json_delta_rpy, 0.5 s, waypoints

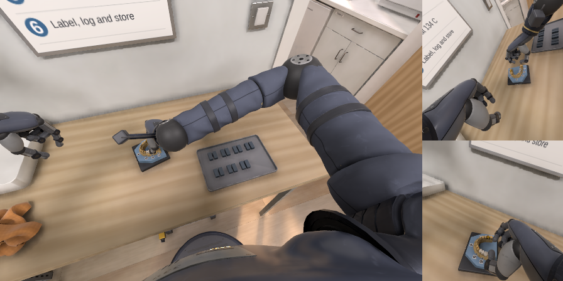R 477 99 93, 7 37 -93, 99 6 10, 9, tips 17 30 106, 18 64 108, 7 44 74, -10 40 66, -21 39 59. L 441 311 203, 0 0 -100, -77 64 0, 11, tips 15 -29 124, 15 -66 126, 6 -43 74, -10 -40 66, -21 -39 59. Base. Camera 121 -18 552, 56 -15 -81, -26 -97 0

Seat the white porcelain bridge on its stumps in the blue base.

{"right": {"position": {"x": -12.5, "y": -183.6, "z": 60.6}, "rotation": {"roll": -11.3, "pitch": 0.7, "yaw": 17.5}, "thumb": {"thumb_x": 0.0, "thumb_y": -0.1, "thumb_z": 0.0}, "index": {"index_x": 0.0, "index_y": -0.1, "index_z": -0.1}, "middle": {"middle_x": 0.0, "middle_y": 0.1, "middle_z": 0.2}, "ring": {"ring_x": -0.1, "ring_y": 0.1, "ring_z": 0.1}, "little": {"little_x": -0.1, "little_y": -0.3, "little_z": -0.6}}, "left": {"position": {"x": -0.2, "y": -0.5, "z": 0.1}, "grip": 0.11, "thumb": {"thumb_x": -0.2, "thumb_y": 0.1, "thumb_z": 0.0}, "index": {"index_x": -0.2, "index_y": 0.3, "index_z": -0.1}, "middle": {"middle_x": -0.1, "middle_y": -0.6, "middle_z": 0.2}, "ring": {"ring_x": -0.1, "ring_y": 0.2, "ring_z": -0.2}, "little": {"little_x": 0.2, "little_y": 0.0, "little_z": -0.5}}}
